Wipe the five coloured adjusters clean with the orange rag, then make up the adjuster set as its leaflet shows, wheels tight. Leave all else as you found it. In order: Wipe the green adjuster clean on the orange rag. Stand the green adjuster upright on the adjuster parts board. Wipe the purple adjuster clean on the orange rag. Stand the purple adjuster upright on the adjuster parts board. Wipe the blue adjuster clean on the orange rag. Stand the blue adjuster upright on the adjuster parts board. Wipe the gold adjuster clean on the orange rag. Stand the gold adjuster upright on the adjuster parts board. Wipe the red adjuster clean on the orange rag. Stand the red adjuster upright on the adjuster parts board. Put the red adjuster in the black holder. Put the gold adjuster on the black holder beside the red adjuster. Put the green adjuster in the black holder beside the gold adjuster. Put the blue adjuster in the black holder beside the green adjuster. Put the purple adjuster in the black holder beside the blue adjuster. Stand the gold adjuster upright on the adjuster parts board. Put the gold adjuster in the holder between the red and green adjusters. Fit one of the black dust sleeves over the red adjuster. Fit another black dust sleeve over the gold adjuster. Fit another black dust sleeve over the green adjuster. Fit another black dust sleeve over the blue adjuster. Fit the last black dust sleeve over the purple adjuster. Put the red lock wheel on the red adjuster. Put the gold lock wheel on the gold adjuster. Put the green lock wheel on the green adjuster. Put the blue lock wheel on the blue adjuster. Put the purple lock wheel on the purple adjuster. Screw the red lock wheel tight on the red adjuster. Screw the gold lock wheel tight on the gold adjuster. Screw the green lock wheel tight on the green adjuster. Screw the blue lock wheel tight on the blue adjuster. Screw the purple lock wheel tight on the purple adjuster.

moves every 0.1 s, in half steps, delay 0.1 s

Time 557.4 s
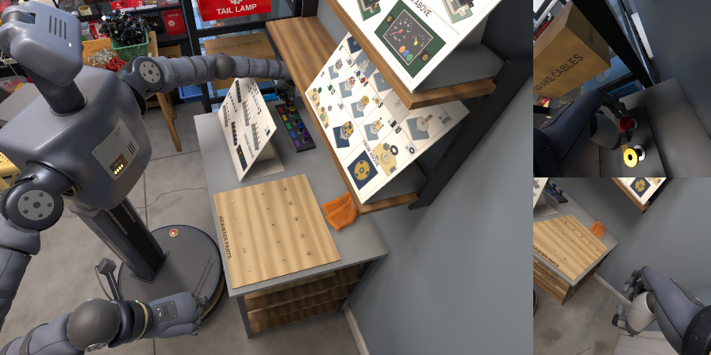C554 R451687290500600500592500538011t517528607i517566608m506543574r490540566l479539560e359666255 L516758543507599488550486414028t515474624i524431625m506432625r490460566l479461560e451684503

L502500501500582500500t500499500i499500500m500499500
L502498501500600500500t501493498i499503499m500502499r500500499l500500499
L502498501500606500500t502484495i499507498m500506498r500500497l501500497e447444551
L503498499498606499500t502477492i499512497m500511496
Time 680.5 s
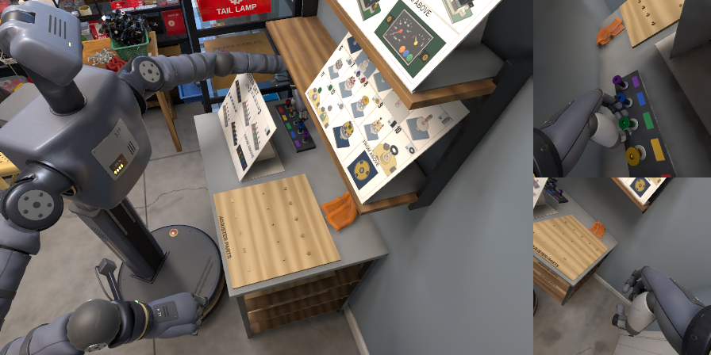C554 R451687290500600501592500539011t517528607i517566608m506543574r490540566l479539560e359665255 L526757516491599511437485576024t514472624i524435625m507433626r490457556l478458551e446679509

L501488498499416497500i500499500m500497500r500500501l500500501
L500490500499420497500t500501500i500499500r500503503l501502503
L502496501498426499500t501501500m500500499r500502506l501502505
L502498501498432499500i500498501r500501504l500501503
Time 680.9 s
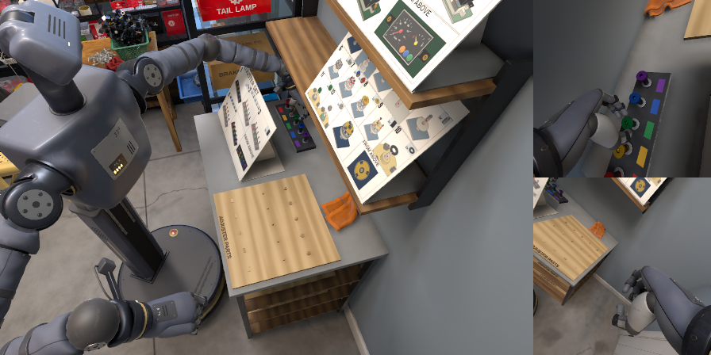C554 R451687290500600501592500539011t517528607i517566608m506543574r490540566l479539560e359665255 L525755516486599505405486527028t514474624i524433625m507430626r490459558l479459553e438670516

L502500501498434499500t500501501r500500503l500501505
L499500502500434500500r500500502
L499500502500432500500t500501500l501501504
L499498502500428500500r500500502
